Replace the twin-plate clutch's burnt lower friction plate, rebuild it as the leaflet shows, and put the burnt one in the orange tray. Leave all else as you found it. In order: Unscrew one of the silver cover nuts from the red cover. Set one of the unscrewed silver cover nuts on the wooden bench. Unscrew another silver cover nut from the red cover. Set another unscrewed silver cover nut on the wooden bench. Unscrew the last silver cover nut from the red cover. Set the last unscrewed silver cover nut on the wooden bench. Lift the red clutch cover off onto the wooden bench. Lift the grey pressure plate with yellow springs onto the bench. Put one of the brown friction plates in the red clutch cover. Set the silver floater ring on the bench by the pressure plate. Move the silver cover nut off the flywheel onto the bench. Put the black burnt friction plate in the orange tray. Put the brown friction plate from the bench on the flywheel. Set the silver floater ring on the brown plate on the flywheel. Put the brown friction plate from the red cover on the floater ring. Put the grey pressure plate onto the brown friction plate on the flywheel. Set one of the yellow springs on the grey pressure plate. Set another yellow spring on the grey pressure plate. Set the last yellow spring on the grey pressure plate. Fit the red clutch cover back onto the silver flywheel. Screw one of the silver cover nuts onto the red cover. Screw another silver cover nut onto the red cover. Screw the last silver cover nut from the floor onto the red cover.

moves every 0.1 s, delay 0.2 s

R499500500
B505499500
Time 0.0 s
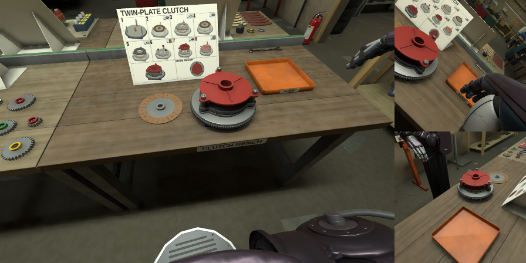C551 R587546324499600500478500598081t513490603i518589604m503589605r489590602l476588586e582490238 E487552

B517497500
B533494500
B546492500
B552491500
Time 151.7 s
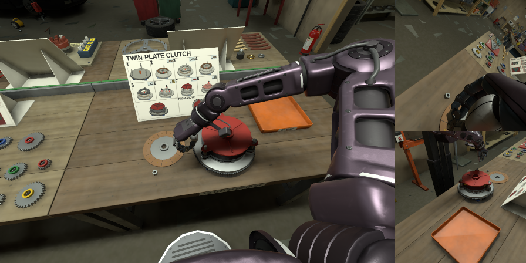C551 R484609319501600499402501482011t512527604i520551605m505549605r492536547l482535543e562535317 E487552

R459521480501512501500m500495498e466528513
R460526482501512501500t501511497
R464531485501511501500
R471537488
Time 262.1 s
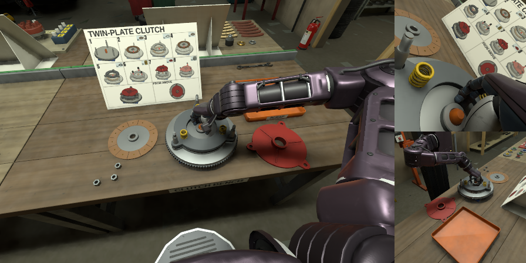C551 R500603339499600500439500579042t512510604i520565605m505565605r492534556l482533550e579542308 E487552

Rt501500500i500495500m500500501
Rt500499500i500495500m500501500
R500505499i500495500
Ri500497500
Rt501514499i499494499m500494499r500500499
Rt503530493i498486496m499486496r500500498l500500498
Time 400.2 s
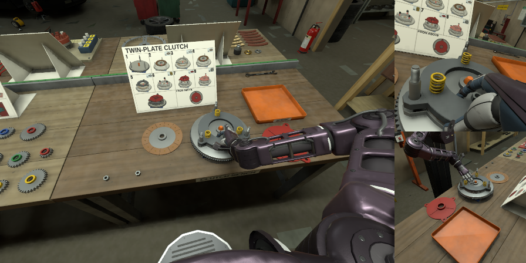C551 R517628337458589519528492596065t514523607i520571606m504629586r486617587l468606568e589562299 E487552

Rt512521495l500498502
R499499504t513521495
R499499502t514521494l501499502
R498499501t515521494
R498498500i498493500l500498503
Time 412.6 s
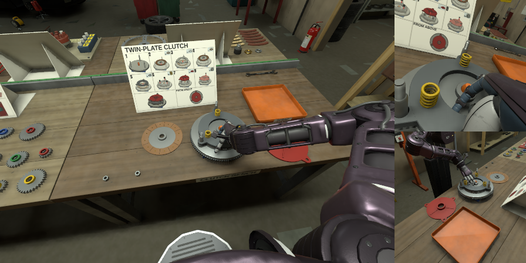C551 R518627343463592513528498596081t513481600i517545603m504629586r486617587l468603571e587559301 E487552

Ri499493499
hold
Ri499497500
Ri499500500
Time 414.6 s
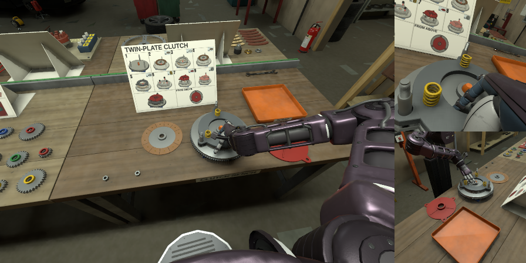C551 R517626341463592514528497596081t513481600i516551607m504629586r486617587l468603571e587558301 E487552

hold
hold
R499501497
R500499499i500491498
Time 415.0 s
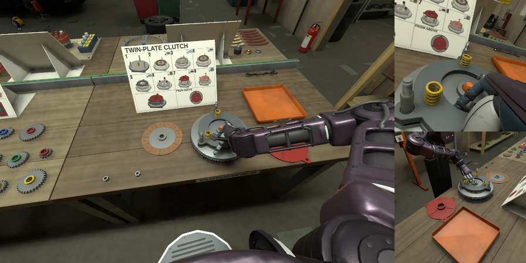C551 R517626340463592514528497596081t513481600i516553608m504629586r486617587l468603571e587559301 E487552

R500497501
R500495502499500498500
R499490501497499493500
R498485499495498487500i500494498
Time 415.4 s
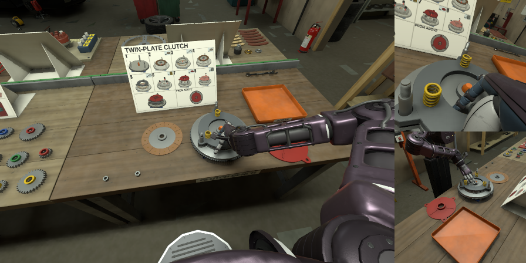C551 R518626341464592513528498596081t513481600i516550607m504629586r486617587l468603571e587558301 E487552

R498484497494497484500i500493498
R500487498495495484500
R503492499497490487500
R506495500499485491500
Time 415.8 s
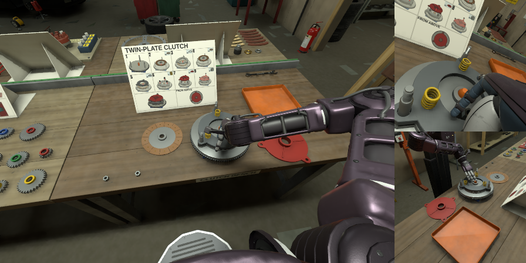C551 R518620341482598504523500597081t513481600i516542605m504629586r486617587l468603571e583552306 E487552

R508497500500482494500
R508498500501482495500e513493490
R508499500501482495500
R508499500500482494500
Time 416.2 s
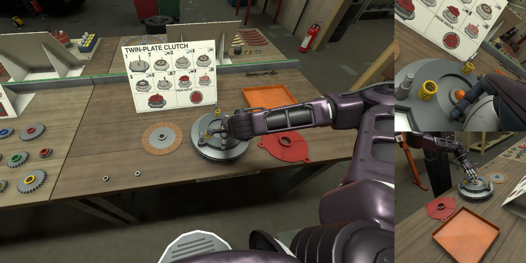C551 R522619341493600501500499600081t513481600i516542605m504629586r486617587l468603571e586549303 E487552

R508499500500482494500
R506499500501482494500
R505500500502483494500e509502491
R504500501502483493500
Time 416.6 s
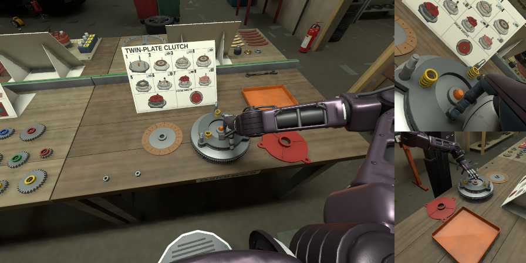C551 R525619341501600500474500597081t513481600i516542605m504629586r486617587l468603571e590548299 E487552

R504501501503484492500
R504501502503483492500
R503502502503483492500e504504496
R502503502504484492500
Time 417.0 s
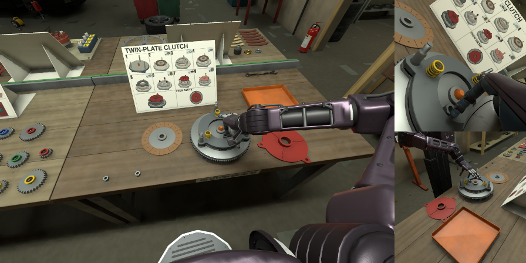C551 R527619342510599505455500589081t513481600i516542605m504629586r486617587l468603571e591548297 E487552

R502503502504484492500
R502503502504483492500
R502503502503483492500e502503498
R502502501503485492500e502504498
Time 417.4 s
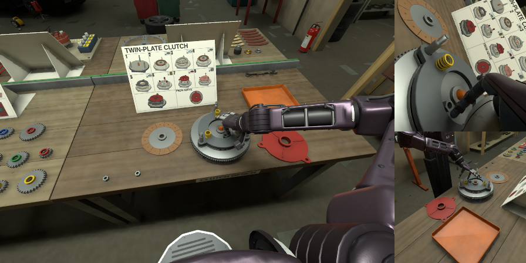C551 R529620344520597514433503574081t513481600i516542605m504629586r486617587l468603571e592548296 E487552

R501501501502491495500
R500500500501496498500
hold
hold
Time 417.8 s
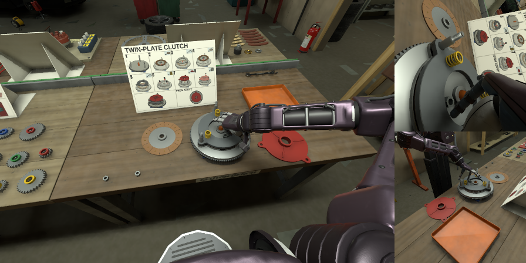C551 R530621344525595520423506564081t513481600i516542605m504629586r486617587l468603571e593549296 E487552

Ri500507501r500495504
Rr502486510
Ri501507501r502486510
Ri501516503r501485508
Ri501516502r499485507
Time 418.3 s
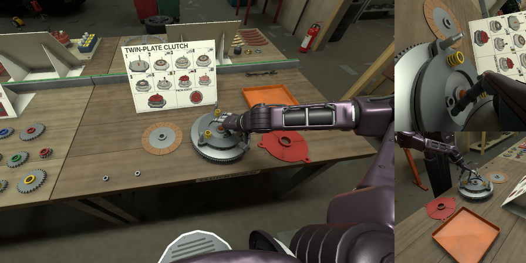C551 R530621344525595520423507563081t513481600i516546606m504629586r487611592l468603571e593549296 E487552

Ri501515501r497484506
Ri502512500r498484504
Ri502514499r500484503
Ri501513498r501484502
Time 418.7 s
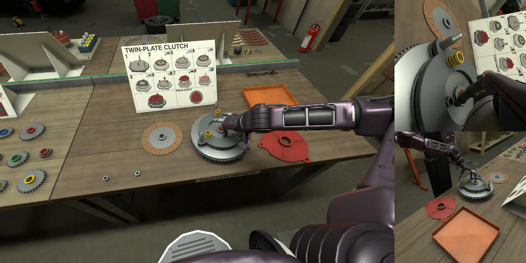C551 R530621344525595520423507563081t513481600i517565608m504629586r486588603l468603571e593549296 E487552

Ri501511498r501484500
Ri501512497r502484499
Ri501512496r502485498
Ri501511496r502487499
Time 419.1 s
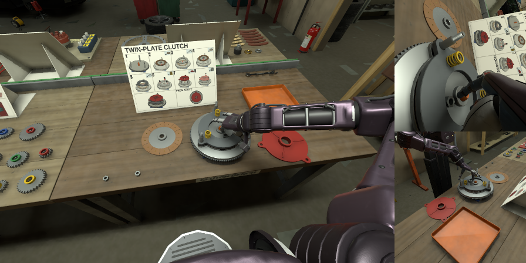C551 R530621344525595520423507563081t513481600i519579607m504629586r487570605l468603571e593549296 E487552

R499501499i501511495r501488498
R499505499i501512494
R499507500i501511494
R499509499i501511493
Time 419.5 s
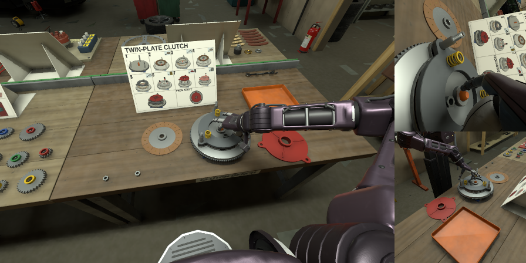C551 R530621344525595520423507563081t513481600i520596601m504629586r489551603l468603571e593549296 E487552

R499507499i501510492
Ri501510492
Ri501510491
Ri501509491
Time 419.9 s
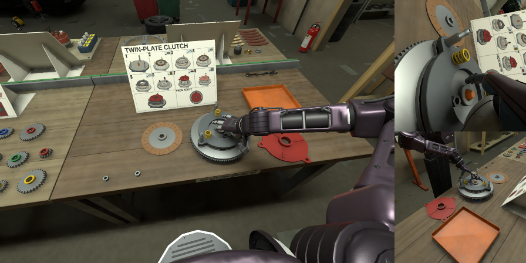C551 R530625344525595520423507563081t513481600i522609592m504629586r489548602l468603571e592550297 E487552

hold
hold
R499503499
R498506499
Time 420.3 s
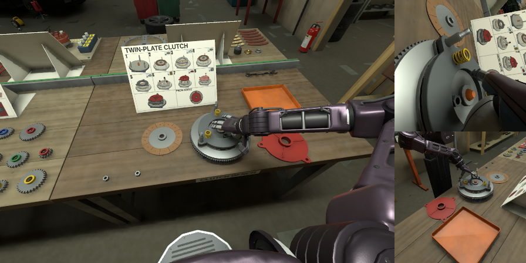C551 R530625344525595520423507563081t513481600i523620582m504629586r489548602l468603571e592550297 E487552

R498508500
R498507500
hold
R498501499
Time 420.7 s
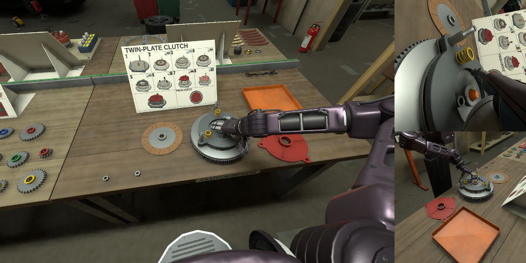C551 R530627344525595520423507563081t513481600i523620582m504629586r489548602l468603571e591552297 E487552

hold
hold
hold
R500501499
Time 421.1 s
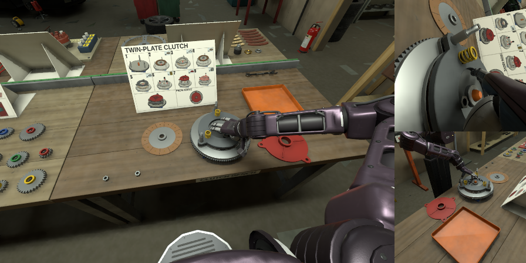C551 R530628344525595520423507563081t513481600i523620582m504629586r489548602l468603571e591552298 E487552

R499502499
R499502500
R499502500
hold
Rr501501501
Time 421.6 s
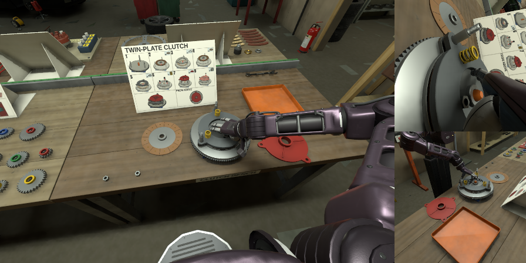C551 R529629344525595520423506563081t513481600i523620582m504629586r489548602l468603571e591553298 E487552

Rr501502502
hold
Rr501503502
R500502498r500504502
R502502496
R503501495r498505501
R504501495
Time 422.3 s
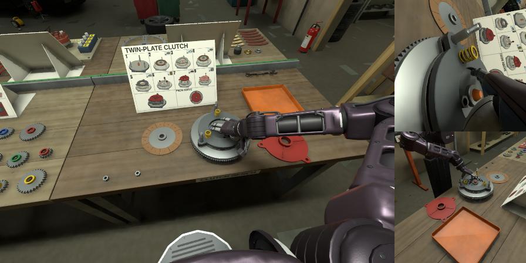C551 R530628345525595521423506563081t513481600i523620582m504629586r490548603l468603571e591553298 E487552

R505501495r498500499
R505501496r500496498
R505500496r500494498
R506499495r501493498
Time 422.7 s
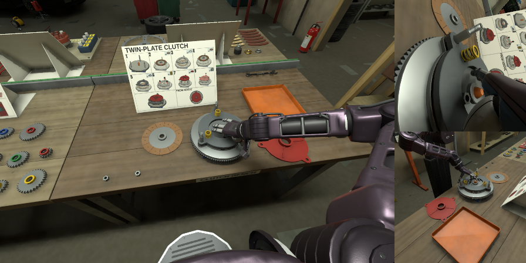C551 R531628343524595521423506563081t513481600i523620582m504629586r488554603l468603571e593553296 E487552

R506499495
hold
hold
hold
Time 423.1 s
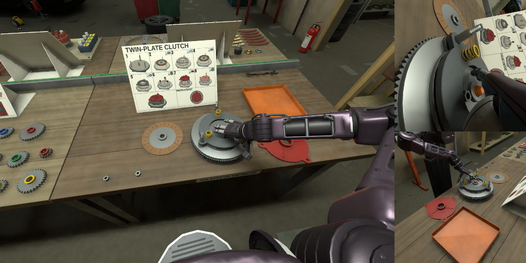C551 R533628341524595521422506563081t513481600i523620582m504629586r487558604l468603571e595552294 E487552

R505501498
R507501497
R507501497
Rr501490498
hold
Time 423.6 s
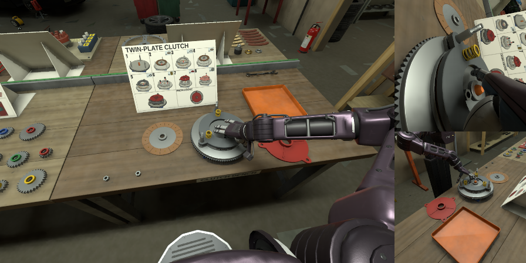C551 R534628341524595521422506562081t513481600i523620582m504629586r487560604l468603571e595552293 E487552

hold
Rt500510504
R505501499t499517505
Rt498523505r501491498
Rt498531504
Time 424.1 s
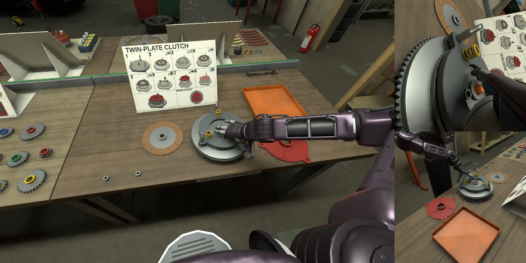C551 R534628341524595521422506562081t513486602i523620582m504629586r487562605l468603571e596552293 E487552

Rt500534501
Rt504530499
Rt506523498
Rt506524497
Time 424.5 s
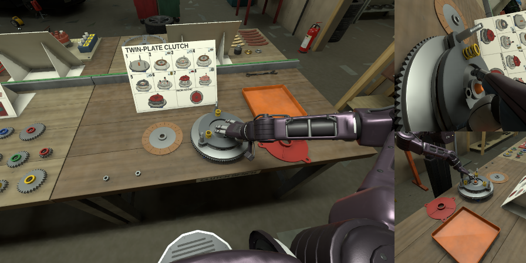C551 R534628341524595521422506562081t511516607i523620582m504629586r488564605l468603571e596552293 E487552

Rt505522497
Rt504519498
Rt504515498
Rt503513499
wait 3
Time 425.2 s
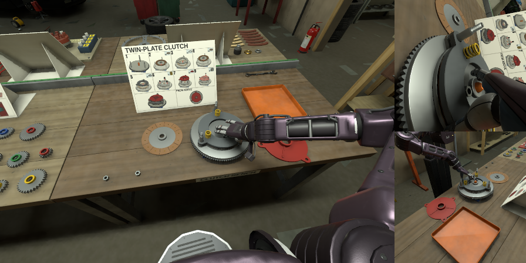C551 R534628341524595521422506562081t512519607i523620582m504629586r488567605l468603571e595552293 E487552

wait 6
R500501501
R500499500499502499500
R500498500
R500498501499501499500
R500497500499501499500
R500497500
